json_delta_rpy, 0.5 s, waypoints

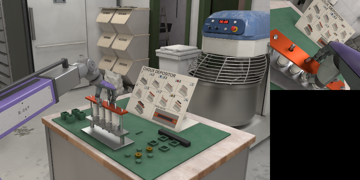R 720 245 1090, 0 0 -100, 100 1 0, 38, tips 15 18 122, 21 72 123, 4 72 123, -13 72 120, -28 66 108. Base. Camera -36 -784 1550, 65 70 -30, 74 -68 0

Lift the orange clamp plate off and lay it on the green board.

{"arm": {"position": {"x": -0.3, "y": -0.3, "z": 29.7}, "rotation": {"roll": 0.1, "pitch": 0.0, "yaw": -0.2}, "grip": 0.25, "thumb": {"thumb_x": 1.9, "thumb_y": 27.7, "thumb_z": -8.7}, "index": {"index_x": -0.9, "index_y": -15.9, "index_z": -3.1}, "middle": {"middle_x": 0.3, "middle_y": -10.9, "middle_z": -3.2}, "ring": {"ring_x": 0.3, "ring_y": -5.3, "ring_z": -1.0}, "little": {"little_x": 0.1, "little_y": -0.2, "little_z": 0.1}}, "base": {"forward": 0.0, "left": -0.2, "turn_left": 0.0}}
